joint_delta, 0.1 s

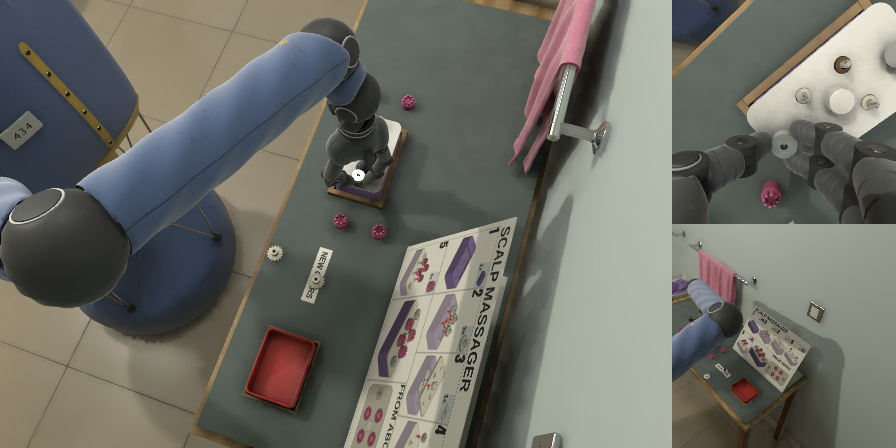R joints 118 1 -109 96 -69 26 128, 681 204 85, -1 0 -100, 54 84 0, 12, tips 0 -21 177, 15 14 178, -15 12 178. Torso joints 480. Camera 942 -239 1114, -23 30 -93, 87 48 -5

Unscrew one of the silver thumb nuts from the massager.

R522492471504536518258488t500509496i500492498m500494497 T502
